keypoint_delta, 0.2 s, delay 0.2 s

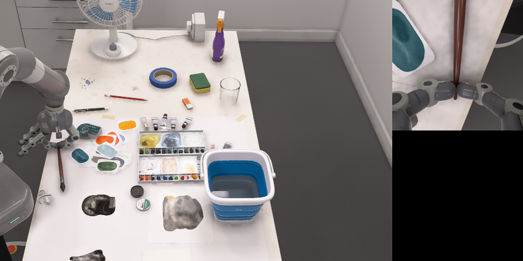R -436 1285 1256, -9 100 -2, -96 -9 -27, 0, tips 0 -15 159, 30 124 157, 0 9 160, -30 120 161. Camera 2091, 3 69 73, 100 -4 0

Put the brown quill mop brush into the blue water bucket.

R499483500t500505497i500494505m500491495r500499500
